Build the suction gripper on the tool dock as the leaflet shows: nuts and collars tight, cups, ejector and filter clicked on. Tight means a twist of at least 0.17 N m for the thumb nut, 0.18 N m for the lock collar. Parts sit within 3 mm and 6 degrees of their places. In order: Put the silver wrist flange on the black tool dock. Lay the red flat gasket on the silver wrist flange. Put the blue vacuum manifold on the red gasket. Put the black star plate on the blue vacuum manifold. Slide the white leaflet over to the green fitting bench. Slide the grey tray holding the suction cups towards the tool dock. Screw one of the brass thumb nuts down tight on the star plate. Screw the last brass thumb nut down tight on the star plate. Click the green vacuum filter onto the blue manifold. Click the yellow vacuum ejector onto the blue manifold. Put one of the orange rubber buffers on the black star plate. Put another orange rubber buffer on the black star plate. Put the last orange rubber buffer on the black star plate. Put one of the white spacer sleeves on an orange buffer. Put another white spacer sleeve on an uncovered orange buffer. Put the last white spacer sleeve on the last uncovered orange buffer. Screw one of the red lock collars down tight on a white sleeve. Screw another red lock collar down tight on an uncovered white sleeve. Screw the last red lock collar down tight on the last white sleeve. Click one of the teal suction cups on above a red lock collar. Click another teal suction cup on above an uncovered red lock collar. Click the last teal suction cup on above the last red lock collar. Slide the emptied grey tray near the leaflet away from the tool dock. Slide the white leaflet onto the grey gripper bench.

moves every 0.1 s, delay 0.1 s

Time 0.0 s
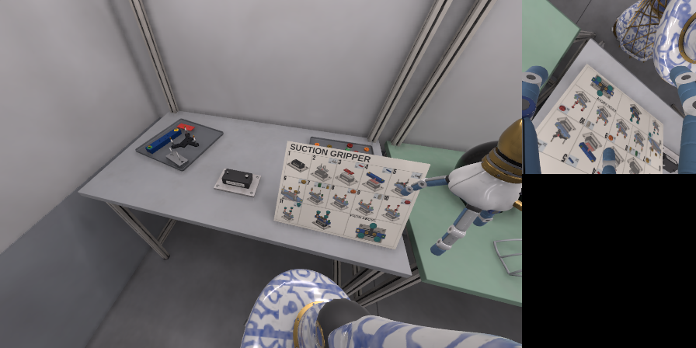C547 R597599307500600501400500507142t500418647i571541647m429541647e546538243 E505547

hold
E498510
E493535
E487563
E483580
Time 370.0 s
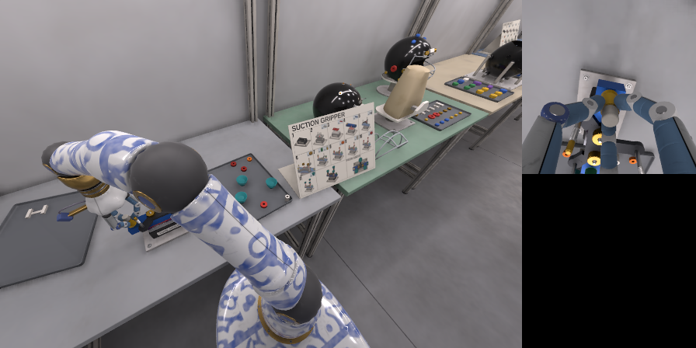C547 R397638328502600500478500597014t500486646i514507646m486508645e469554297 E470547

Ri491495495
hold
hold
R500501500
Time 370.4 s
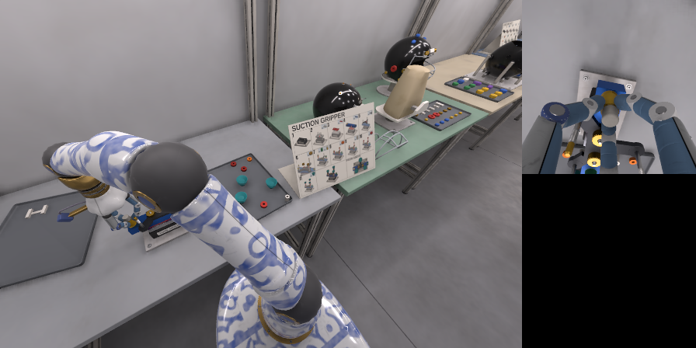C547 R397638328502600500478500597014t500487647i513508646m486508646e468554297 E470547

R501502500
R501503500
R500504500t500507496i491495495m509495495
R500504500t500509496i489494495m510495495
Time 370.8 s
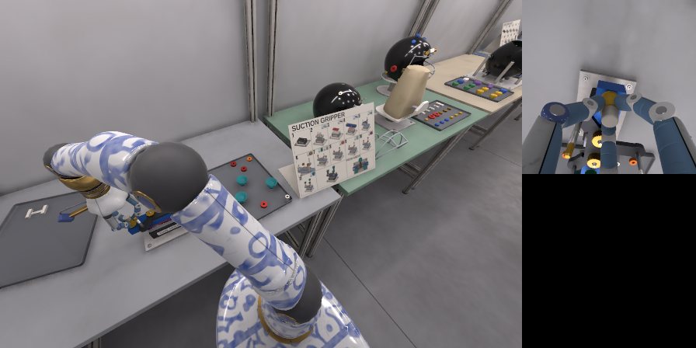C547 R397639328501600500478500597014t500487646i513508646m486508646e468554297 E470547

R500505500t500510495i488493494m512494494
R500505500i487493493m512494494
R500506500
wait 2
R500504501
R500501501
R500500501
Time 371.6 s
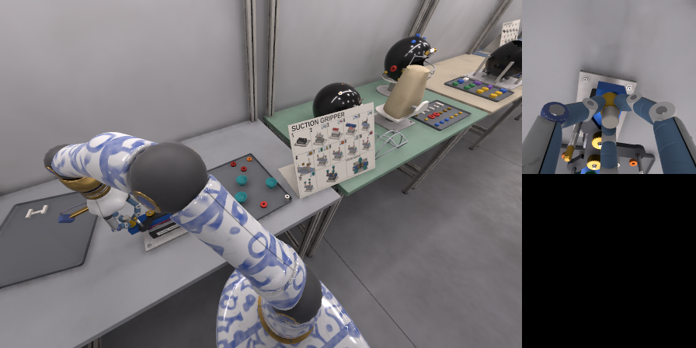C547 R397639328501600500478500597013t500487646i513507646m486508645e468554297 E470547

R501499501
R501498500
R500497500t500508496i489495495m510495495
Rt500509496i488494494m512494494
Rt500510495i487494493
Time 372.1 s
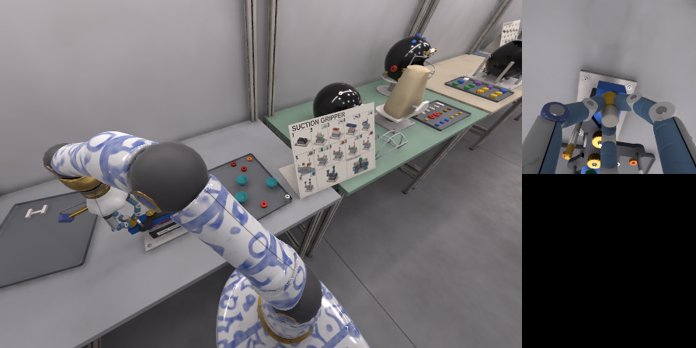C547 R397639328502600500478500597013t500487646i513507646m486508646e469554297 E470547

hold
hold
R500497501
R500496500
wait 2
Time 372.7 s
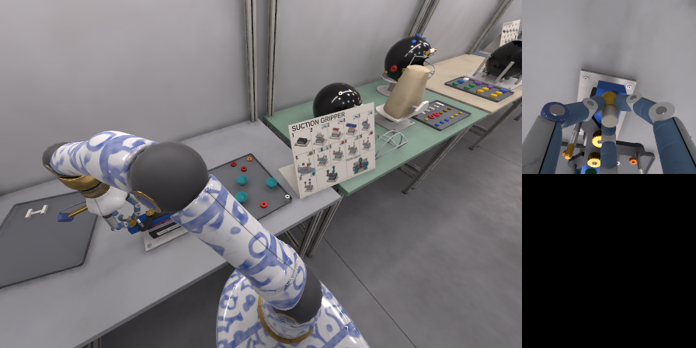C547 R397638328502600500478500597014t500487646i513508646m486508646e469554297 E470547

R500498500
Rm513493492
hold
R500500500
R500501500
R500502500
R500502500t500507496i490495495m510495495
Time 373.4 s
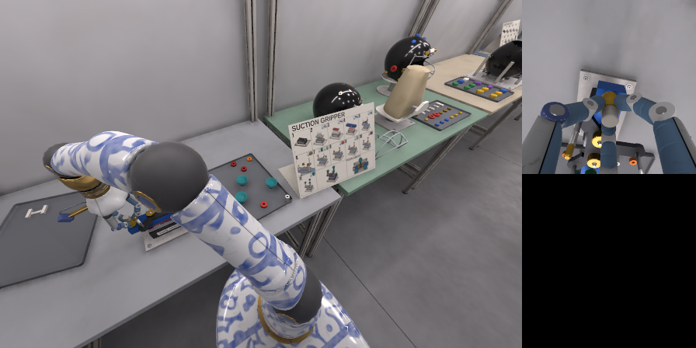C547 R397639328501600500478500597013t500487646i513508646m486508646e469554297 E470547

Rt500503499i497498499m503498499
Rt500499500i500501500m499500500
Rt500499500i501501500m499501500
Rt500498500i501501500m498501500
Rt500498500i502501500m498501500
Rt500493500i505503500m495503500
Rt500492500i506504500m495503500
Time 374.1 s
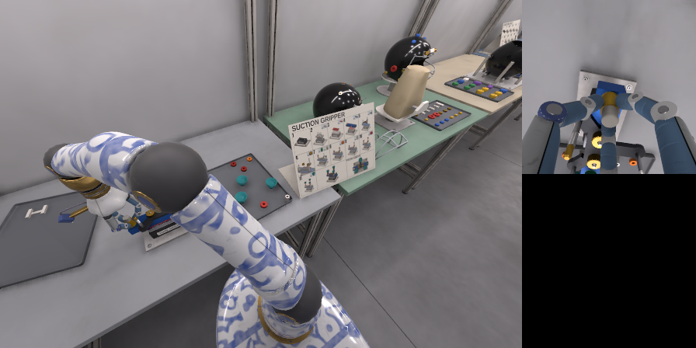C547 R397639328501600500478500597019t500484647i515509646m484509646e468554297 E470547

Ri504503500m497502500
hold
Rm500501501
hold
hold
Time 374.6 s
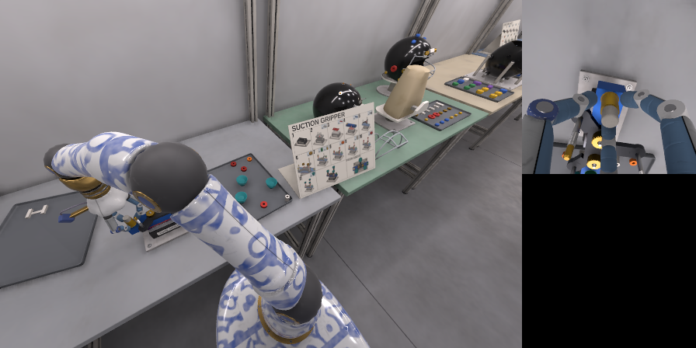C547 R397639328502600500478500597031t500476647i520512646m479512647e468554297 E470547

R500490500
R501478500500499500500i501500500m499500500
R503468500500495500500
R506464501500490500500t500499500
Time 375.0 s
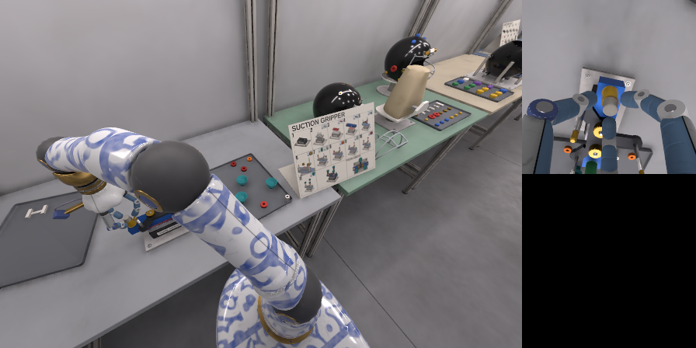C547 R397633328501600500476500597032t500476647i521512646m479512647e469553297 E470547

R513472502500481500500
R521482503500473500500
R527491506500469500500
R531496507500467499500
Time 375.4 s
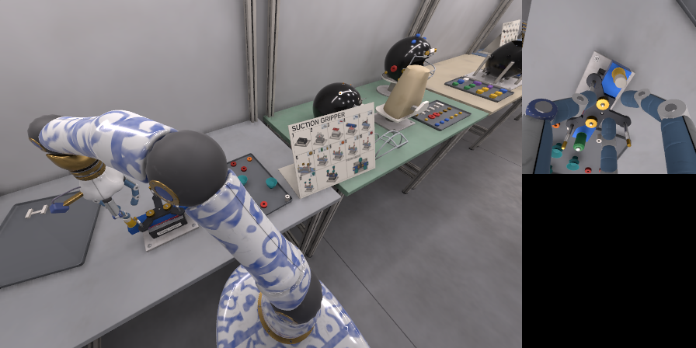C547 R404622329501600501447500585033t500475647i521512646m479512647e476549296 E470547

R533498509500466499500
R533499510500467499500
R534498510499467499500
R534498510499467499500
